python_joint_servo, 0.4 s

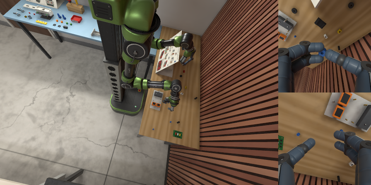R joints -1 -12 121 -36 -91 -119, 405 -279 169, 0 0 -100, -41 91 0, 35, tips 0 -27 145, 12 25 146, -12 26 146. L joints -23 0 131 -25 -94 -127, 472 81 293, 16 -24 -96, 83 56 0, 1, tips 0 9 129, 12 -9 131, -12 -8 130. Torso joints 768. Base. Camera 133 -630 1069, 1 41 -91, 97 21 11
right.servo_j([-0.025, -0.209, 2.118, -0.635, -1.590, -2.084])
right.gripper.move(0.035)
right.move_thumb(0.000, -0.027, 0.145)
right.move_index(0.012, 0.025, 0.146)
right.move_middle(-0.012, 0.026, 0.146)
left.servo_j([-0.401, -0.006, 2.281, -0.432, -1.636, -2.216])
left.gripper.move(0.001)
left.move_thumb(0.000, 0.009, 0.129)
left.move_index(0.012, -0.009, 0.131)
left.move_middle(-0.012, -0.008, 0.130)
torso.move(0.768)
base.move(0.000, 0.000, 0.000)

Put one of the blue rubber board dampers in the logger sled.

right.gripper.move(0.036)
right.move_index(0.012, 0.026, 0.146)
right.move_middle(-0.012, 0.026, 0.147)
left.servo_j([-0.680, -0.130, 2.105, -0.577, -1.515, -2.024])
left.gripper.move(0.000)
left.move_thumb(0.000, 0.007, 0.127)
left.move_index(0.012, -0.007, 0.130)
left.move_middle(-0.012, -0.007, 0.129)
